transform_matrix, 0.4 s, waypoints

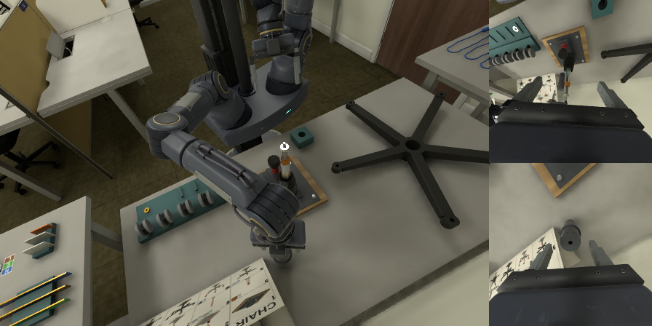R 604 -345 849, 0 0 -100, 66 75 0, 73. L 282 -69 1014, 43 -29 -85, 55 83 0, 110. Base. Camera 737 -421 1426, -56 22 -80, 57 80 -18
right matrix: -0.748 0.664 0.001 0.604 0.664 0.748 0.000 -0.345 -0.001 0.000 -1.000 0.849; gripper: 0.073
left matrix: -0.710 0.554 0.435 0.282 0.470 0.832 -0.294 -0.069 -0.525 -0.005 -0.851 1.014; gripper: 0.110
base: 0.000 0.000 0.000

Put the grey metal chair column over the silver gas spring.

right matrix: -0.757 0.653 -0.003 0.605 0.653 0.757 0.000 -0.345 0.002 -0.002 -1.000 0.808; gripper: 0.064
left matrix: -0.710 0.554 0.435 0.282 0.470 0.832 -0.294 -0.070 -0.524 -0.004 -0.851 1.014; gripper: 0.109
base: 0.001 0.000 0.000
